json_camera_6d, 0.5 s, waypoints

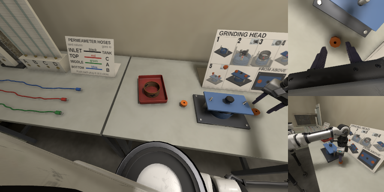R 546 46 508, 0 62 78, -56 -65 51, 50. Base. Camera 490, 0 -62 -78
{"arm": {"position": [0.546, 0.046, 0.508], "rotation": [-0.829, 0.437, -0.349, -0.560, -0.650, 0.513], "gripper": 0.050}, "base": [0.000, 0.000, 0.000]}

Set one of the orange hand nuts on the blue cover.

{"arm": {"position": [0.546, 0.077, 0.540], "rotation": [-0.771, 0.498, -0.397, -0.637, -0.605, 0.478], "gripper": 0.050}, "base": [0.000, 0.000, 0.000]}
